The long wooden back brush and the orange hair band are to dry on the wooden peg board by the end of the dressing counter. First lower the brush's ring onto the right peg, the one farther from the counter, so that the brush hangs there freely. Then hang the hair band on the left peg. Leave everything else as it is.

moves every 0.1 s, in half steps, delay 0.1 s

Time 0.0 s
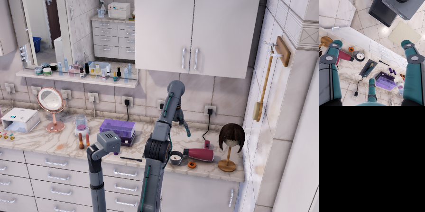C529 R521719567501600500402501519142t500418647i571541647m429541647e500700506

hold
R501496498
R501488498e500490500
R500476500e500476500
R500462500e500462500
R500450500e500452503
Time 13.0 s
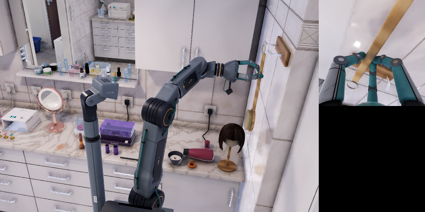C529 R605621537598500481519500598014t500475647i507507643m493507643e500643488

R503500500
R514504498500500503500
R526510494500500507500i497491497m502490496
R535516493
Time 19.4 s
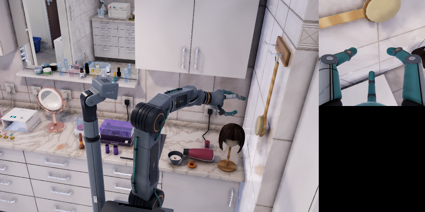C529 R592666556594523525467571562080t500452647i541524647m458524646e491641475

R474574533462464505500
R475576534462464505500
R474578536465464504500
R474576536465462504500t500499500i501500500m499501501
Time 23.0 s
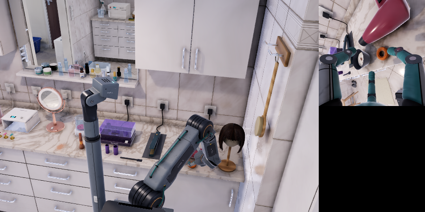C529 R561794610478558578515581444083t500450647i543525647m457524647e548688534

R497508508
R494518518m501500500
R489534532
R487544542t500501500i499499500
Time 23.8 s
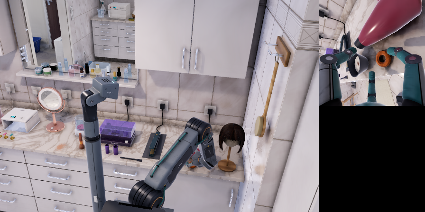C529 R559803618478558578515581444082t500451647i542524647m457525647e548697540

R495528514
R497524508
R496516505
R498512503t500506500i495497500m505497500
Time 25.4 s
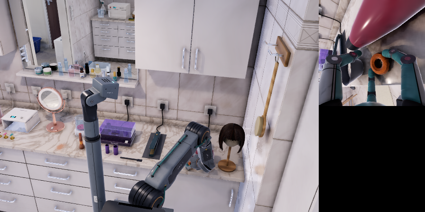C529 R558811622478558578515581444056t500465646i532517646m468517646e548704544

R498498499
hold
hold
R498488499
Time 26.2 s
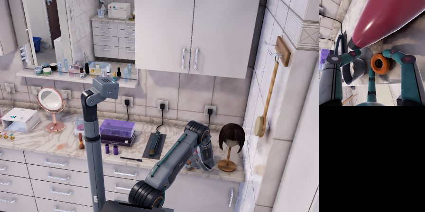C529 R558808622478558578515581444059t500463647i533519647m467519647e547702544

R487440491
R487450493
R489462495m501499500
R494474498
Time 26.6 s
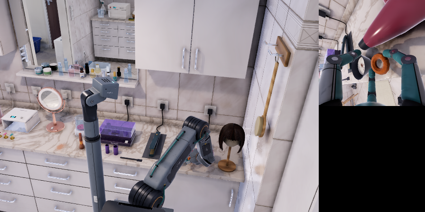C529 R556799620478558578515581444059t500463647i533519646m467519646e545694541

R497486498
Ri499499500
hold
hold
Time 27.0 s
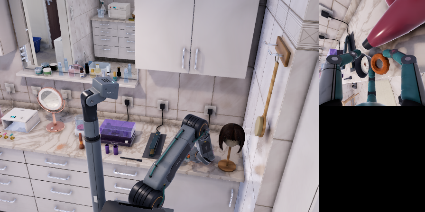C529 R555796620478558578515581444059t500463647i533519646m467518646e543691540

R503476492498500496500
R507452487496502492500
R511416478492506487500m501500501
R514390471490508480500
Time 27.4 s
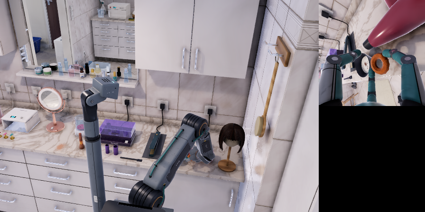C529 R556793620479559578516581443059t500463647i533518646m467518646e543689539

R513372465490510476500
R513362462492512474500m502500500
R514360463493514473500
R517358463494514471500i499500501
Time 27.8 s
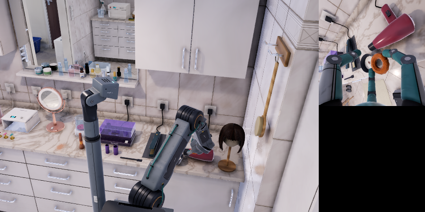C529 R558775615491565576522575438059t500463647i532518646m467519647e534672530

R519360464497516470500m501500499
R519360464498516469500
R520360465501516468500i499500500
R522358466503518468500
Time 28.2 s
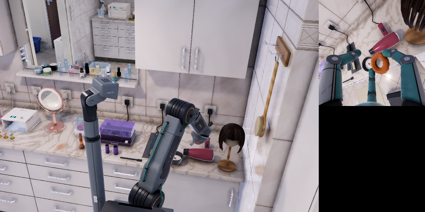C529 R562753609508566574529570435059t500463647i533519647m468519647e522657517

R523360468505518469500
R523362468506520467500i499500499
R523362468508520469500
R525364469509522470500
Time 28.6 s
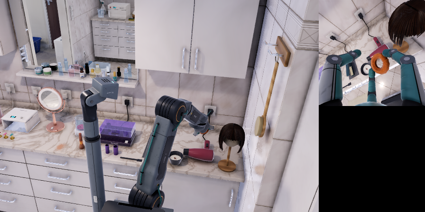C529 R566730604526562574534566433059t500463647i533519647m468519647e511648504

R524370470511522471500
R522376474513520472500
R523378472512520474500
R527372470513522475500i499501500
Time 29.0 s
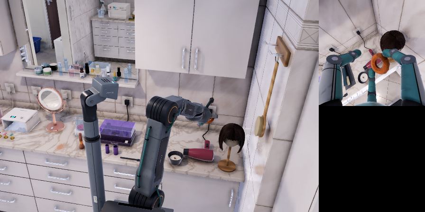C529 R570709599544552573537564433059t500463647i533519647m468519647e503644493

R527368470516524475500
R527366470518524476500
R527366470519524474500
R528366468520524475500
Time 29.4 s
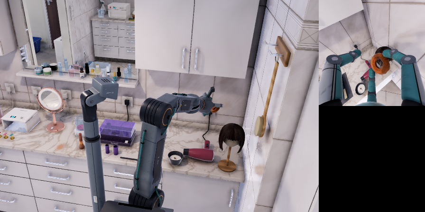C529 R575689594559539571538564433059t500463647i532519647m468519647e497642486

R529364470523526475500
R529362470525526476500
R530362472526526477500i499499500m500500499
R532362473526526477500i499499499
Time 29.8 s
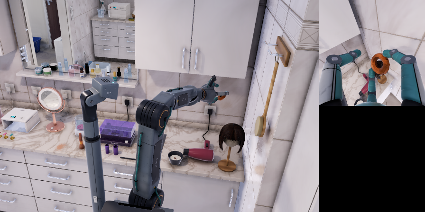C529 R579670589571524566538566435059t500463647i532519647m468519647e494642482

R532364473528524478500
R530366475528526478500m500500501
R530364475531526478500
R529362477532526479500
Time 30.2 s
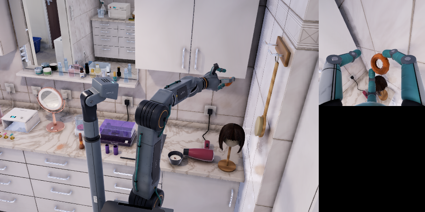C529 R585645584582504557537571441059t500463647i532519646m467519646e494642481

R530364475535526479500i501500501
R532366473535526479500
R530370472537526480500
R530372472540524479500
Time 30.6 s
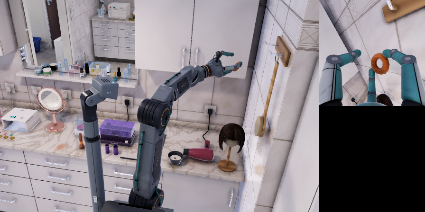C529 R590622580589485543538577449060t500463647i533519647m467519647e496642485

R533378475538524481500
R538382478536522484500
R544394480533518489500
R552412483525514496500
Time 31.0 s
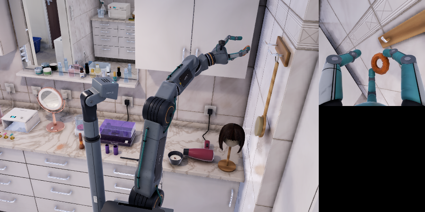C529 R595602575591469526540583461060t500463647i533519647m467519647e501644494

R553432484517508500500
R553450489
R544464490503500502500
R535474493502500501500
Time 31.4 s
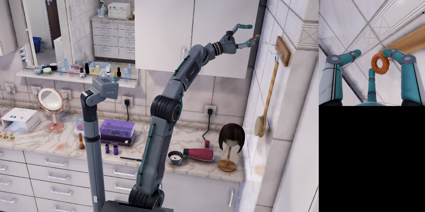C529 R603589572592466517538587468060t500463647i533519647m467519647e508648503

R524482495
hold
R506494499m501499499
hold
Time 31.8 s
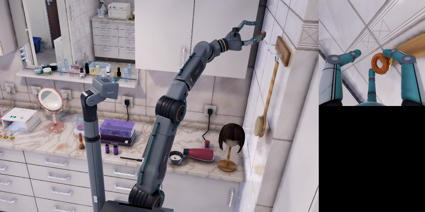C529 R608586571593466517537587469060t500463647i533519647m467519647e513650507

hold
Rm501500500
hold
Ri499500500
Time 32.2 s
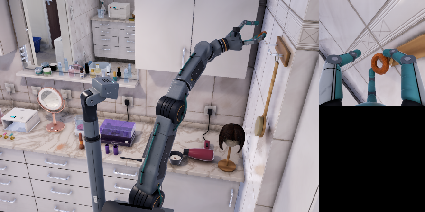C529 R608586572593466517538587469059t500463647i533519647m467518646e513650507

R501500498
R507506497
R514514495502500501500i498500499
R519518494
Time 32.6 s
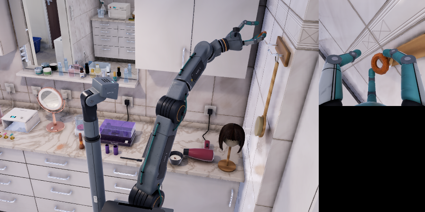C529 R608586572593466517538587469059t500463647i533519647m467519646e513650507

R521520495500500500500
R521522495500500497500
R521524495499500494500
R519524494498500489500
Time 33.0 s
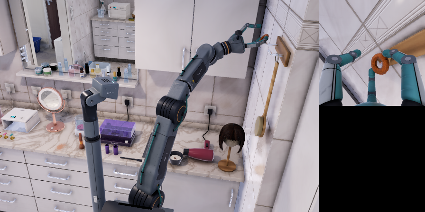C529 R612589571593466517538587469059t500463647i532519646m467519646e513650506

R520524492497500483500
R522524494496500478500i499500500
R524524495494500474500m502501500
R524522495494500471500
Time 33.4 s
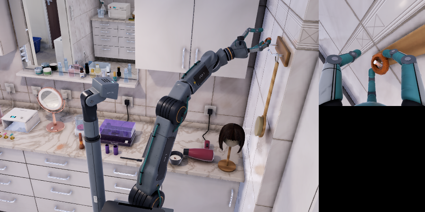C529 R615593570590459517545584468059t500463647i532519646m467519646e513649503

R522520496494500471500
Ri499499501
R507508500497498488500m501499500
hold
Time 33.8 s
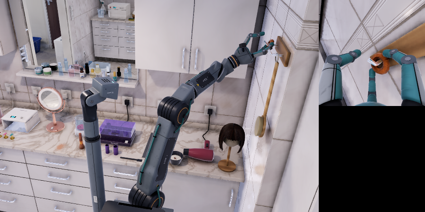C529 R618596569583447518556575465059t500463647i533519646m468520647e515649502

hold
R501498498500500500500
Ri499500499
hold
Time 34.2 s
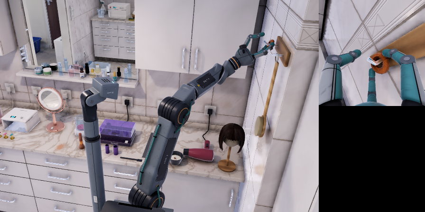C529 R618597569581445519558573465059t500463647i533518647m468519647e515649501

hold
hold
hold
Rt500490500i509506500m491505500
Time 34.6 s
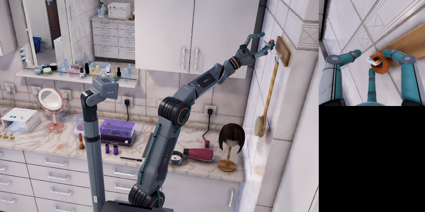C529 R619597569581445519558574465059t500463647i532518647m468519647e515649501

Rt500485500i515510500m485509500
Ri513508500m486508500
Ri507504500m493504500
Ri501500500
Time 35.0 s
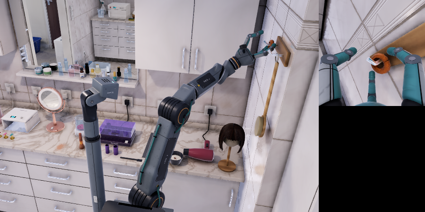C529 R619597569581445519558574465085t500450647i544526647m456526647e515649501

hold
Rm501499500
hold
R493500500t500499500i501500500m499500500
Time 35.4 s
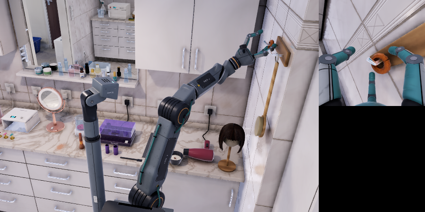C529 R618597569581445519558574465089t500448647i545526647m454527647e515649501

R482504502m499500500
R463508503t500497500i503502500m497502500
R442514505
R422516505t500497500i503502500m497502500
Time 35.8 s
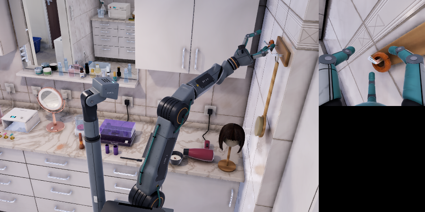C529 R617597569581445519558574465090t500447647i546526647m454526647e514648501

R405518508t500498500
R400518509t500498500i502501500m498501500
R404518510
R418516507t500498500
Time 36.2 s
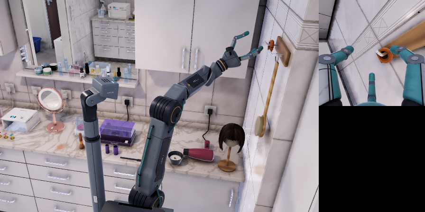C529 R602600571581445519558574465097t500444647i549528647m451528647e506645496

R436512506
R456506503
hold
R490500500
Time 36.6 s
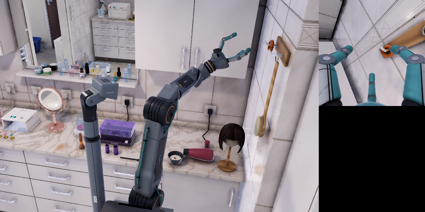C529 R591603572581445519558574465099t500442647i550529647m451529647e501644493

hold
hold
hold
hold
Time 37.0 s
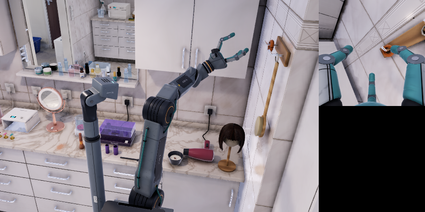C529 R590603572581445519558574465099t500442647i550529647m451529647e500643492

hold
R502500501
hold
hold
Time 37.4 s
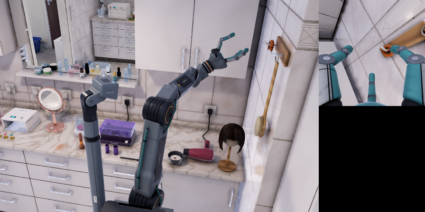C529 R590603572581445519558574465099t500442647i550529647m451529647e500643492

hold
hold
hold
hold
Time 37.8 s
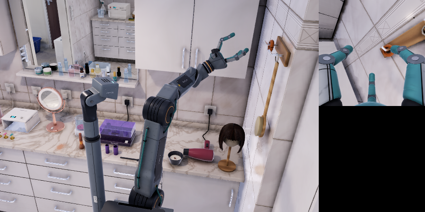C529 R590603572581445519558574465099t500442647i550529647m451529647e500644492

hold
hold
hold
hold
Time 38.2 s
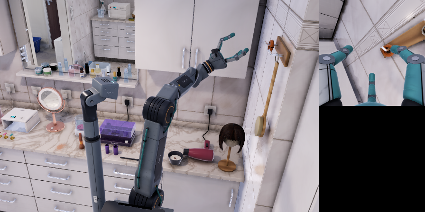C529 R590603572581445519558574465099t500442647i550529647m451529647e500644492

hold
hold
hold
hold
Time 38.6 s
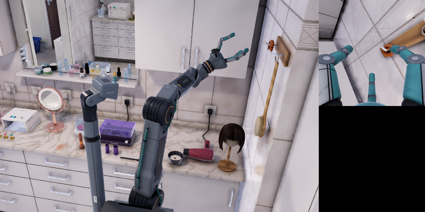C529 R590603572581445519558574465099t500442647i550529647m451529647e500644492

hold
hold
hold
hold
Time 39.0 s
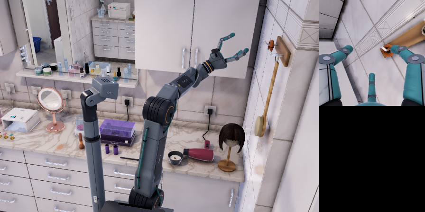C529 R590603572581445519558574465099t500442647i550529647m451529647e500644492

done
